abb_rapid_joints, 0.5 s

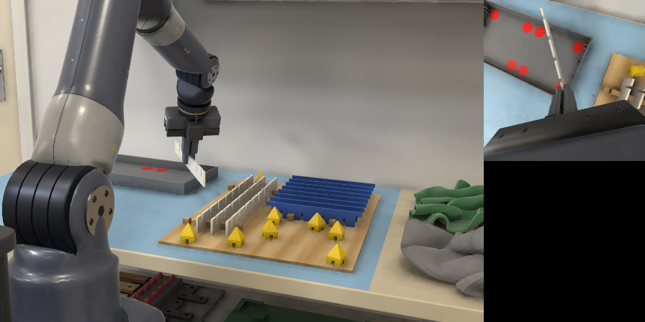R joints -1 33 83 20 45 -46, 598 63 880, 34 24 -91, 58 -82 0, 3. Torso joints 382. Base. Camera -534 -448 1171, 92 31 -23, 33 -94 2
MoveAbsJ [-1.0,33.0,83.3,19.6,44.6,-46.0], vmax, fine, tool0;
g_MoveTo 3.2;
Set_torso [382.0];
Set_base [0.0,0.0,0.0];

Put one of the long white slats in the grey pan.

MoveAbsJ [-3.5,41.0,70.2,22.9,53.7,-58.7], vmax, fine, tool0;
g_MoveTo 0.0;
Set_base [-0.1,0.1,0.0];
